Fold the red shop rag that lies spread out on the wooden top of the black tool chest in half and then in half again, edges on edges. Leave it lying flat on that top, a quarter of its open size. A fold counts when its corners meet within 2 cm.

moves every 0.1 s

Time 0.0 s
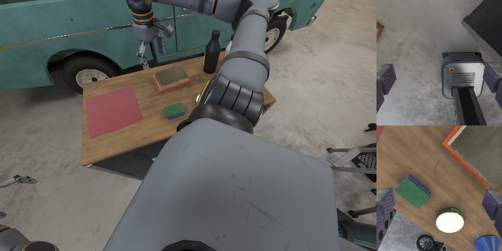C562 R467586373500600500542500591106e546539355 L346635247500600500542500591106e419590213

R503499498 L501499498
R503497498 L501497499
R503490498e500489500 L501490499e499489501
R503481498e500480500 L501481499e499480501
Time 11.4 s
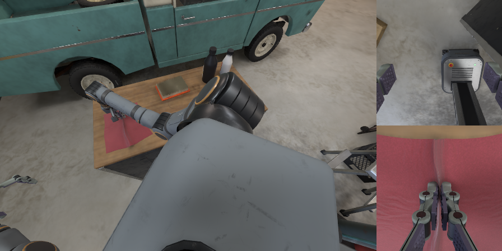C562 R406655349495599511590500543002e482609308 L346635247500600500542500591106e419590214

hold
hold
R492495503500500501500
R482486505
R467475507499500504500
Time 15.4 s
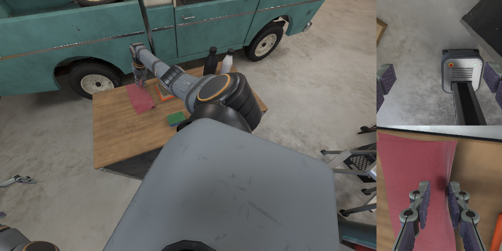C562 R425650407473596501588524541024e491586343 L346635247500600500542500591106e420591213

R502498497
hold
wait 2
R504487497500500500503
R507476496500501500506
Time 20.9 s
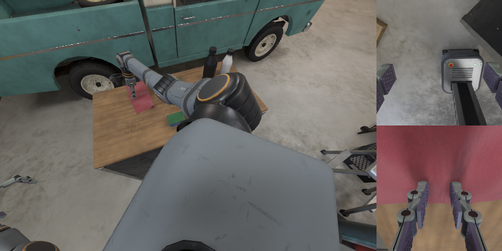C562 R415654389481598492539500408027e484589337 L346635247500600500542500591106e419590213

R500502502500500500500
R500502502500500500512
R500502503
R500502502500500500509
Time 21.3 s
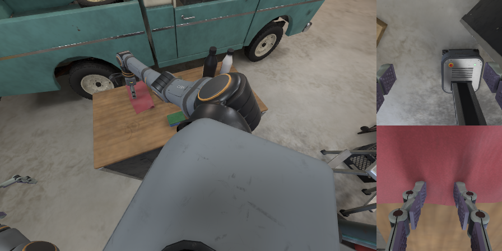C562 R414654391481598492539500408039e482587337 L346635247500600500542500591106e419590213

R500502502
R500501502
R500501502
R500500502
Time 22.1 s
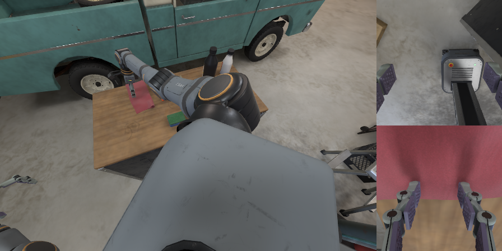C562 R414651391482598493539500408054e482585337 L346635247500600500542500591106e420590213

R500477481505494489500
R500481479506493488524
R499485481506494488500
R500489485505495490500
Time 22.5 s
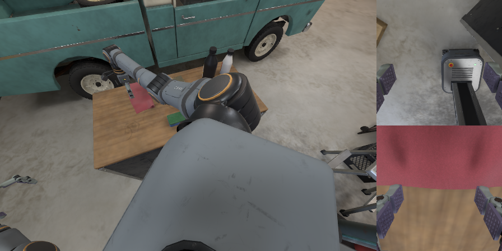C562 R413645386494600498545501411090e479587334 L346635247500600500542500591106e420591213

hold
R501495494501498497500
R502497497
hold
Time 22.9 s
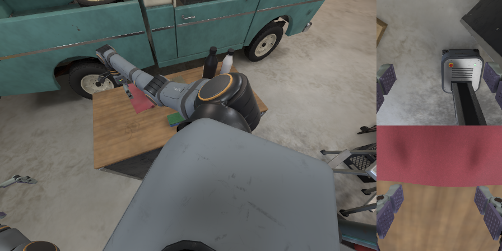C562 R413643384500600500548500412090e477587332 L346635247500600500542500591106e420591213

hold
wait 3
R501499497
hold
R501499497
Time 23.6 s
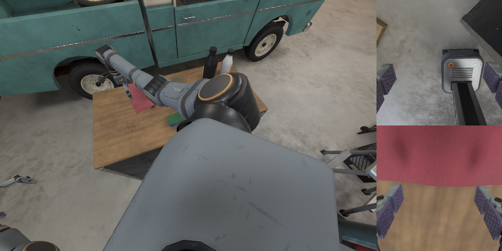C562 R413643384500600500548500412090e477587332 L346635247500600500542500591106e420591213

hold
hold
R509506504500501500500
R517513510
R524521515500502500500
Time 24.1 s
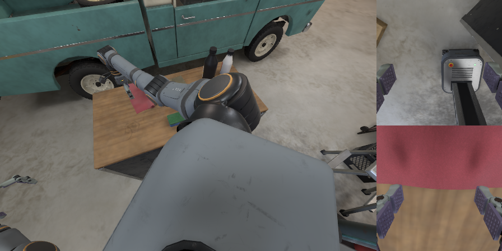C562 R415645385500600500547500412090e478587333 L346635247500600500542500591106e420591213

R526524517500502500500
R523524514
R518522510
R510519504500501500500
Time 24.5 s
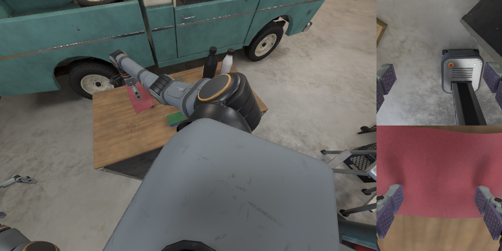C562 R421652390500600500546500411090e481589334 L346635247500600500542500591106e420591213

R505515501501501500490
hold
R502501498501500500480
R502499498
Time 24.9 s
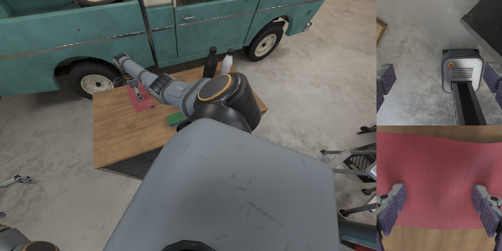C562 R422656392500600500545500411079e481588336 L346635247500600500542500591106e419591213

R502500499500500500490
R501501500500500500490
R502500500500500500490
R503501500501500500490
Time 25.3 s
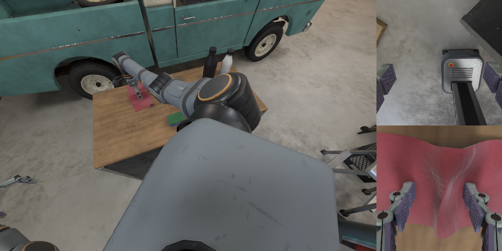C562 R422655392500600500545500411063e481588336 L346635247500600500542500591106e419590214

R504501500501500500490
R505501500501500500490
R505502500500500500490
R505502501500500500490
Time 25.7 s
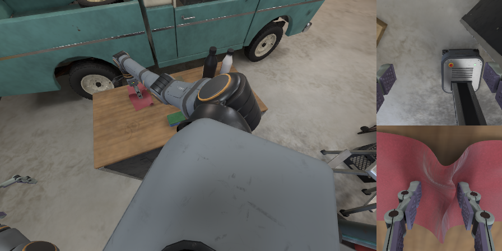C562 R423654392500600500546500411044e482588336 L346635247500600500542500591106e419590214

R505502501500500500490
R506503501501500500490
R506503500501500500490
R506504500501500500490
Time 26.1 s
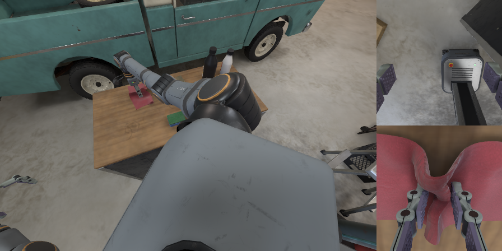C562 R424654392500600500546500411026e483589336 L346635247500600500542500591106e419590214

R506505500500500500490
R505505501500500499490
R505506501500500499491
R504506500500500499493
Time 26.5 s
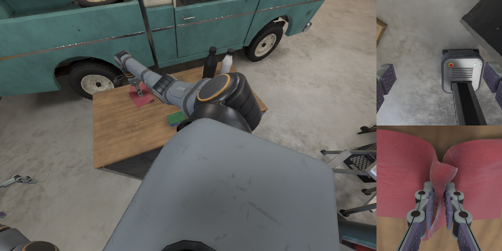C562 R425654393500600500545500411010e483589337 L346635247500600500542500591106e419590214

R503506500500500500495
hold
hold
hold
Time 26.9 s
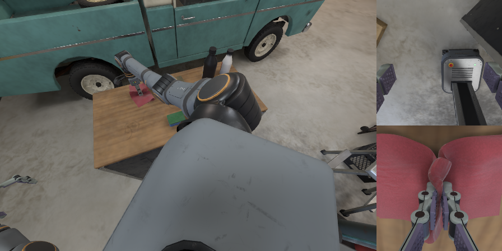C562 R425654393500600500545500411005e483589337 L346635247500600500542500591106e419590214

R503504498500500500512
R505503496500500500523
R506502494
R507502491500500500527
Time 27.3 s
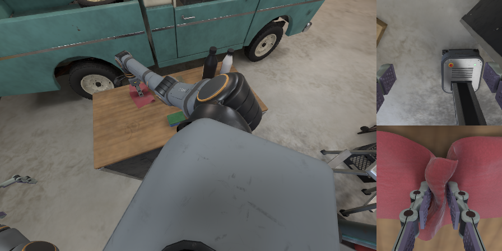C562 R426654392500600500545500411030e485591336 L346635247500600500542500591106e419590213

R506502491
R506502491500500499513
R506502491
R505502491499500499518
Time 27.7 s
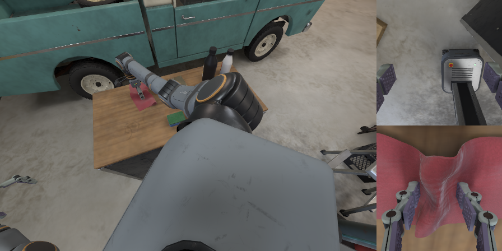C562 R427655389500600501546501411052e488594335 L346635247500600500542500591106e419590213

R505503491
R505503491500500500518
R505503492
R505503492500500500511
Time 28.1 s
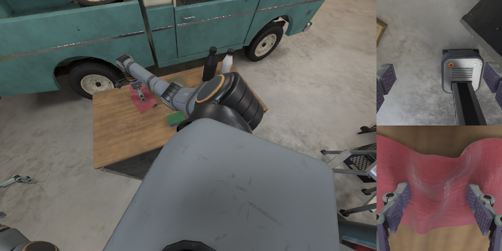C562 R428656387500600501546500411074e490597333 L346635247500600500542500591106e420590213

R503502495
R502502498500500500505
R501502500
R500502501500500500505
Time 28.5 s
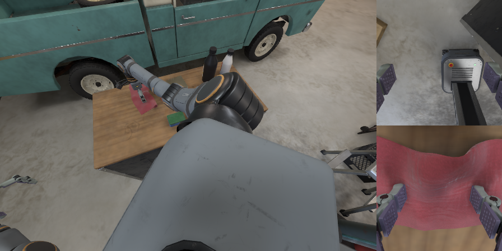C562 R428656387500600500546500411086e491598333 L346635247500600500542500591106e420591213

R499502502
R499502502500500500505
R499502502
R499502502
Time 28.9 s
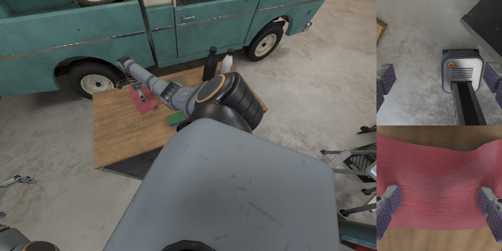C562 R428657388501600500546500411094e489596334 L346635247500600500542500591106e420590213

hold
hold
hold
hold
R500496499500500501497
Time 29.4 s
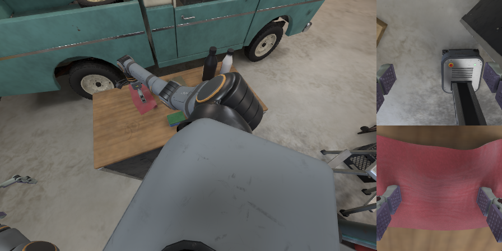C562 R427657388501600500546499411095e488595334 L346635247500600500542500591106e419590213

R500490498500499502490
R499484496499498504500
R499481494497496505471
R499484493497497506500
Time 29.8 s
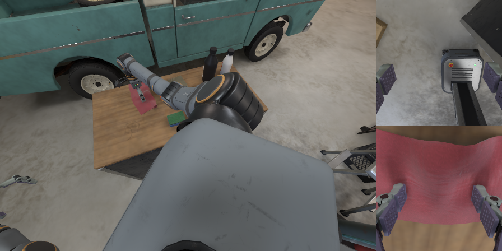C562 R427655387498600499547500412083e491596334 L346635247500600500542500591106e420590213

R498489493497498506480
R499498494497499505500
R499504496
R500509497
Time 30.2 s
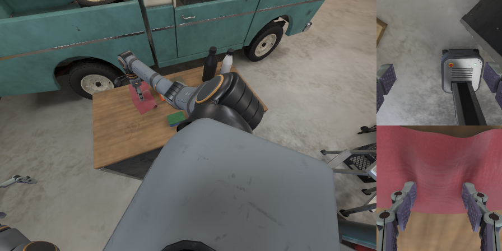C562 R426652386492600496549500413060e493597335 L346635247500600500542500591106e419591213

R500511498500500501492
R499507500
R499503503500500500490
R498502505
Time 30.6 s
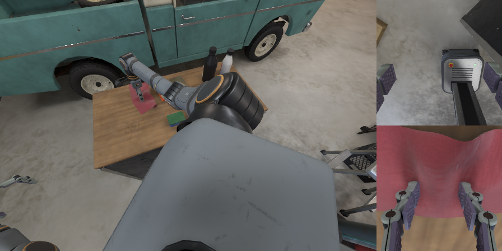C562 R426654386491599495549500413051e492597335 L346635247500600500542500591106e419591213

R496503508500500500490
R496503509501500500490
R496503509500500500490
R496503508
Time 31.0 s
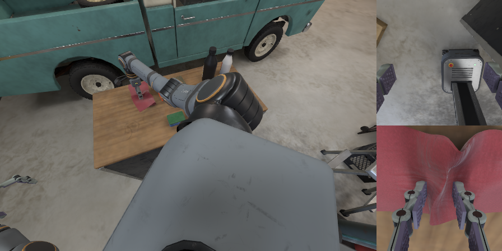C562 R424654389491599495549500413032e488594337 L346635247500600500542500591106e419590214

R496503508500500500490
R496503508
R496504508501500501490
R496504508501500501490
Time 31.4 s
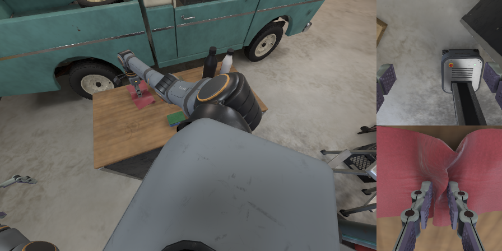C562 R423654392492599494549499413018e485589338 L346635247500600500542500591106e419590214

R496504508501500501491
R497504508501500500495
R497504507
R498504504500500500495
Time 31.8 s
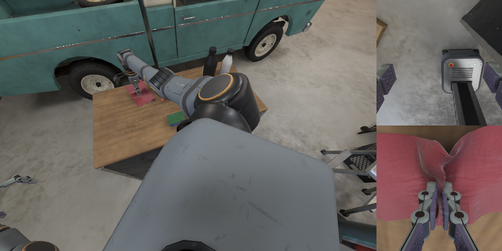C562 R421654395491599495549500413005e481584339 L346635247500600500542500591106e419590214

hold
hold
hold
hold
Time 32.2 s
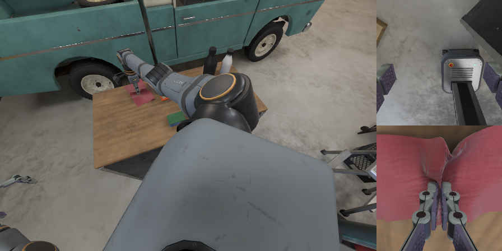C562 R420654396491599495549500413002e479580339 L346635247500600500542500591106e419590214

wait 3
R502500499500500500511
R502495499500500500522
R502485499
R502475496501499499536
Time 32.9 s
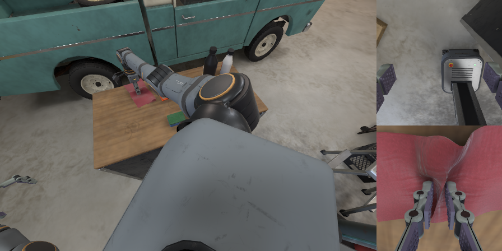C562 R421653395491599495549500413022e480582338 L346635247500600500542500591106e420590213

R500471488505497495500
R498475477509493490530
R494484465514490484500
R492493458517487479527
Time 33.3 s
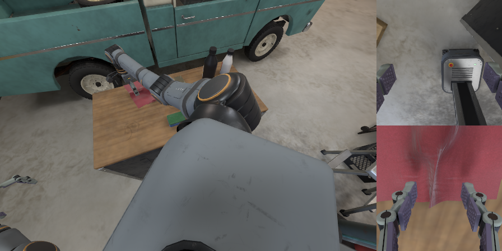C562 R420646390500600503554502416058e481589334 L346635247500600500542500591106e419591213

R489501454519486476500
R489506453520485475528
R489510454520485475500
R490512456520486477515
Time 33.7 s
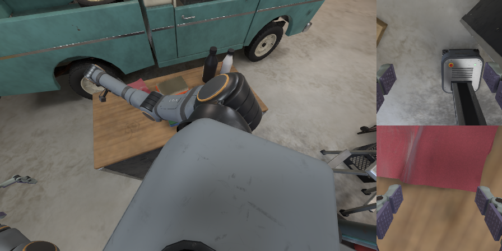C562 R416648377523594525568503426091e474595320 L346635247500600500542500591106e420590213

R492512461517487480500
R493511468514489484500
R496507479509493490500
hold
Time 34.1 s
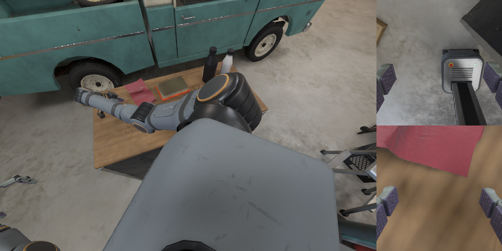C562 R413652366537582545577500436100e467595309 L346635247500600500542500591106e420591213

R501500496502499498500
hold
hold
hold
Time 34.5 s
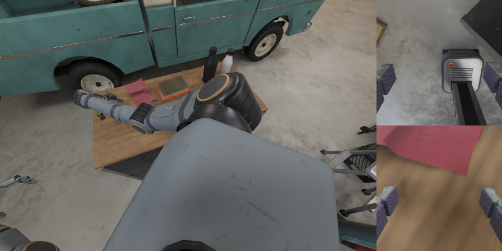C562 R413652365538581546577500436100e467595307 L346635247500600500542500591106e420591213

R506492510495502505493
R510486522490505511484
R516480536485509517500
R520478545481511521474
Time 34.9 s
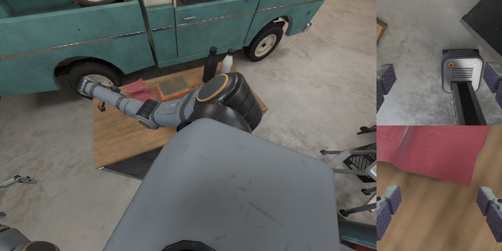C562 R416648373530589534573502432089e471596313 L346635247500600500542500591106e420591213

R522478551478512524500
R522481552477512525482
R521485551478512525500
R519491547479511523493
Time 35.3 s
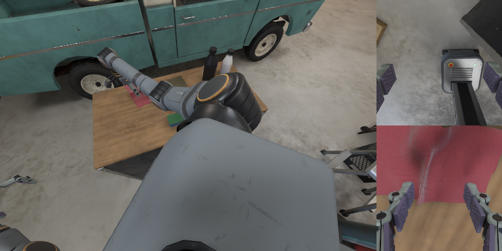C562 R422643389508599508563502422063e480592330 L346635247500600500542500591106e420591213

R516499537483509519500
R512508526488507514500
R507516514493504509500
R504520505
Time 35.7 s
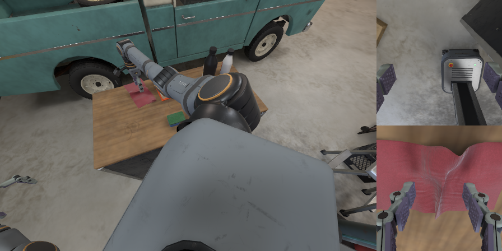C562 R425646398492600494557499418062e485585340 L346635247500600500542500591106e419591213

R502521500
R502520498501501500460
R501514498501500500460
R502507497501500500460
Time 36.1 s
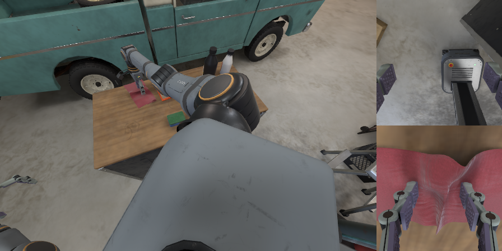C562 R426653398492599494557500418049e483583340 L346635247500600500542500591106e420591213

R502501497501500500460
R502499497500500500490
R502498497500500500490
R501498497500500500490
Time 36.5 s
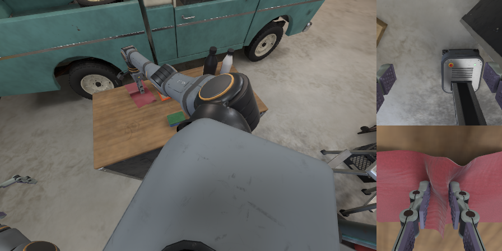C562 R426653398492599494557500418027e483583340 L346635247500600500542500591106e420591213

R501498497500500500490
R501498497500500500490
R502498497500500500490
R502498497501500500490
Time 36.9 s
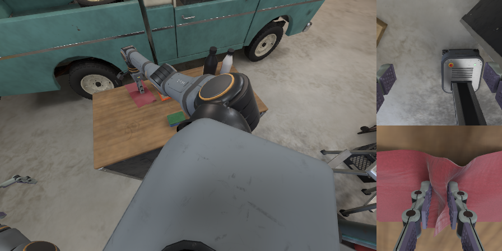C562 R425653398492599494557500418019e483582340 L346635247500600500542500591106e420591213

R502498497501500500490
R502498498500500501492
R502498497500500501493
R502498498500500500494
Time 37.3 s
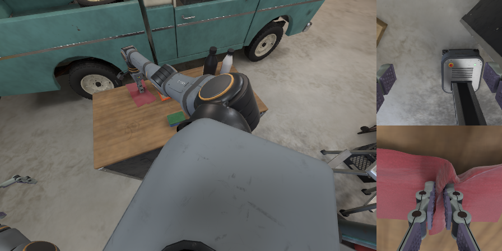C562 R425653398491599494557500418010e483583340 L346635247500600500542500591106e420591213

R502498497500500500495
R502498497500500500495
R502498497500500500495
hold
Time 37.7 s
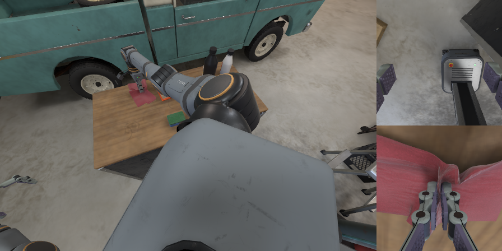C562 R425653398492599494557500418003e483583340 L346635247500600500542500591106e420591213

hold
hold
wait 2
R502494497
R502489497
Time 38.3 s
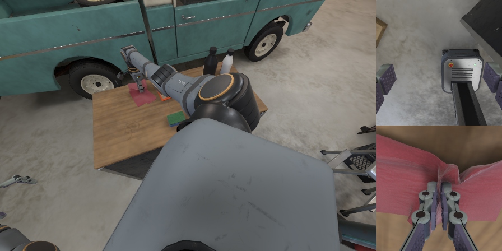C562 R425653398492599494557500418003e483583340 L346635247500600500542500591106e420591213

R503485497
R503483496
R503482496
R503483496
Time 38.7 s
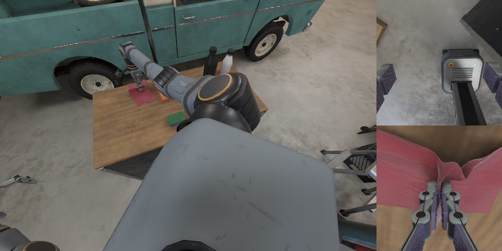C562 R426648398492599494557500418003e485585340 L346635247500600500542500591106e420591213

R503488496
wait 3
R501498498
hold
hold
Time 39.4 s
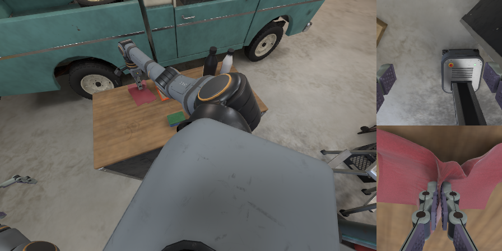C562 R426646397492599494557500418003e486586340 L346635247500600500542500591106e420591213

L507500512506507502500
L514501527512515505500
L521501543518524507500
L525502551521529509500
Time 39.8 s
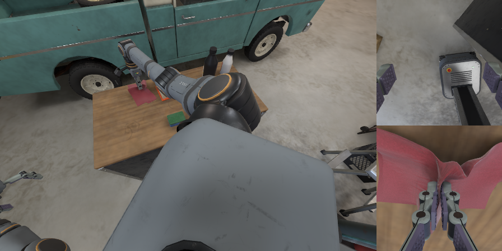C562 R426646398492599494557500418003e486585340 L349636254496599510553494584106e424595213

L527501556523531510500
L528502558524532510500
L528501559525533509500
L528501559525533509500
